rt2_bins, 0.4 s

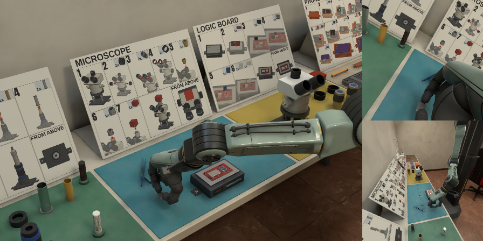R 495 388 28, 2 10 -99, 98 -19 0, 5, tips 23 38 128, 24 72 131, 8 53 80, -14 50 71. Camera -154 936 790, 62 -58 -53, -68 -74 1

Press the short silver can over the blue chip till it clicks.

0 116 62 144 127 128 130 255 128 128 128 128 128 128 128 128 128 128 128 128
